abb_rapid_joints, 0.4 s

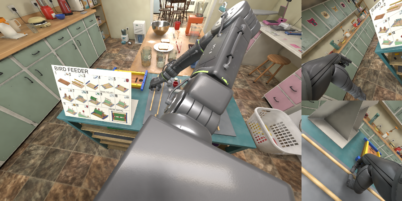R joints 17 114 -70 110 3 15 78, 310 -502 43, -1 -1 -100, 94 34 -1, 0, tips 15 31 90, 16 46 92, 6 37 54, -9 35 48, -18 34 44. L joints 92 62 -96 125 43 -56 64, 532 171 192, 25 -6 -97, -93 25 -26, 81, tips 13 10 103, 18 -89 104, 3 -90 105, -11 -90 102, -24 -88 86. Torso joints 755. Base. Head -60 52. Camera 90 -66 558, 31 -53 -79, -87 -50 0
T_ROB_R: MoveAbsJ [17.0,114.0,-69.8,109.8,3.5,14.5,78.2], vmax, fine, tool0;
T_ROB_R: g_MoveTo 0.0;
T_ROB_R: Set_thumb [15.0,30.6,90.4];
T_ROB_R: Set_index [15.6,46.2,91.5];
T_ROB_R: Set_middle [5.6,36.9,54.4];
T_ROB_R: Set_ring [-8.8,35.1,48.5];
T_ROB_R: Set_little [-18.0,34.3,44.2];
T_ROB_L: MoveAbsJ [92.1,61.5,-95.8,124.7,43.1,-55.6,64.3], vmax, fine, tool0;
T_ROB_L: g_MoveTo 80.6;
T_ROB_L: Set_thumb [12.7,10.3,103.3];
T_ROB_L: Set_index [17.7,-89.1,104.2];
T_ROB_L: Set_middle [3.3,-89.5,105.2];
T_ROB_L: Set_ring [-10.5,-90.1,102.1];
T_ROB_L: Set_little [-23.7,-87.9,85.7];
Set_torso [754.7];
Set_base [0.0,0.0,0.0];
Set_head [-59.9,52.0];

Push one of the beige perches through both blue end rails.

T_ROB_R: MoveAbsJ [15.0,118.8,-68.1,114.6,7.3,8.9,83.5], vmax, fine, tool0;
T_ROB_R: g_MoveTo 0.6;
T_ROB_R: Set_thumb [15.4,33.9,88.2];
T_ROB_R: Set_index [16.6,43.1,89.9];
T_ROB_R: Set_middle [5.5,36.9,54.9];
T_ROB_R: Set_ring [-8.9,35.3,48.2];
T_ROB_R: Set_little [-17.7,34.3,44.2];
Set_base [0.2,0.0,0.0];
Set_head [-59.8,52.0];
